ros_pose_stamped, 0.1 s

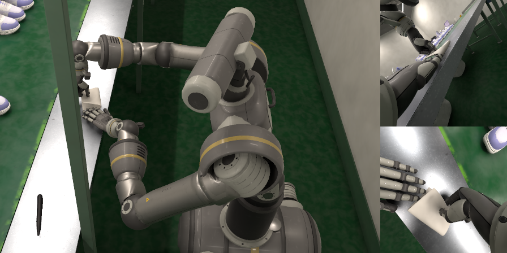R 648 -338 828, -53 -22 -82, 80 20 -57, 0, tips 14 43 100, 18 53 108, 5 38 53, -8 36 47, -19 35 43. L 581 -227 770, 29 -23 -93, -65 67 -37, 21, tips 47 -87 62, 23 -117 85, 4 -125 89, -15 -122 82, -33 -104 71. Camera 360 800 1910, -6 -69 -73, -99 -2 11
right_pose: {position: {x: 0.6479, y: -0.3381, z: 0.8276}, orientation: {x: -0.576, y: -0.760, z: 0.258, w: 0.154}}
right_gripper: {position: 0.0000}
right_thumb: {thumb_x: 0.0140, thumb_y: 0.0432, thumb_z: 0.1003}
right_index: {index_x: 0.0177, index_y: 0.0533, index_z: 0.1080}
right_middle: {middle_x: 0.0055, middle_y: 0.0378, middle_z: 0.0529}
right_ring: {ring_x: -0.0082, ring_y: 0.0356, ring_z: 0.0474}
right_little: {little_x: -0.0187, little_y: 0.0349, little_z: 0.0426}
left_pose: {position: {x: 0.5812, y: -0.2266, z: 0.7695}, orientation: {x: -0.374, y: 0.908, z: -0.164, w: 0.092}}
left_gripper: {position: 0.0214}
left_thumb: {thumb_x: 0.0468, thumb_y: -0.0872, thumb_z: 0.0621}
left_index: {index_x: 0.0227, index_y: -0.1172, index_z: 0.0847}
left_middle: {middle_x: 0.0043, middle_y: -0.1253, middle_z: 0.0889}
left_ring: {ring_x: -0.0149, ring_y: -0.1216, ring_z: 0.0817}
left_little: {little_x: -0.0333, little_y: -0.1037, little_z: 0.0710}

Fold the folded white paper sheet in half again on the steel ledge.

right_pose: {position: {x: 0.6462, y: -0.3397, z: 0.8225}, orientation: {x: -0.576, y: -0.759, z: 0.262, w: 0.155}}
right_thumb: {thumb_x: 0.0155, thumb_y: 0.0487, thumb_z: 0.0976}
right_index: {index_x: 0.0176, index_y: 0.0565, index_z: 0.1081}
right_middle: {middle_x: 0.0055, middle_y: 0.0378, middle_z: 0.0528}
right_ring: {ring_x: -0.0083, ring_y: 0.0357, ring_z: 0.0473}
right_little: {little_x: -0.0183, little_y: 0.0349, little_z: 0.0433}
left_pose: {position: {x: 0.5754, y: -0.2056, z: 0.7881}, orientation: {x: -0.395, y: 0.899, z: -0.156, w: 0.104}}
left_gripper: {position: 0.0189}
left_index: {index_x: 0.0218, index_y: -0.1149, index_z: 0.0878}
left_middle: {middle_x: 0.0036, middle_y: -0.1231, middle_z: 0.0914}
left_ring: {ring_x: -0.0148, ring_y: -0.1216, ring_z: 0.0817}
left_little: {little_x: -0.0334, little_y: -0.1037, little_z: 0.0710}
